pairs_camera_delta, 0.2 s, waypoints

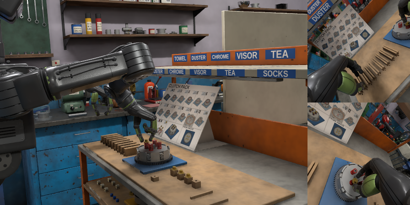R -27 133 1178, 5 99 13, 98 -7 17, 8, tips 15 30 125, 16 63 125, 7 44 73, -10 40 66, -22 40 59. L -231 46 1416, 4 99 12, -97 6 -25, 21, tips 15 -29 125, 24 -65 126, 6 -64 125, -10 -41 66, -21 -39 59. Base. Camera 398, -5 -99 -14

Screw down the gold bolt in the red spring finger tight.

R: position x=+1 y=+0 z=+1 rotation rx=-0.8 ry=-22.2 rz=-3.3 grip=+1 thumb thumb_x=+0 thumb_y=+0 thumb_z=+0 index index_x=+0 index_y=+0 index_z=+0 middle middle_x=+0 middle_y=+0 middle_z=+0 ring ring_x=+0 ring_y=+0 ring_z=+0 little little_x=+0 little_y=-1 little_z=+1 | L: position x=+0 y=+0 z=+0 rotation rx=+0.0 ry=+0.0 rz=+0.1 thumb thumb_x=+0 thumb_y=+0 thumb_z=+0 index index_x=+0 index_y=+1 index_z=+0 middle middle_x=+0 middle_y=+0 middle_z=+0 ring ring_x=+0 ring_y=+0 ring_z=+0 little little_x=+0 little_y=+0 little_z=+0 | base forward=+0 left=+0 turn_left=+0.0
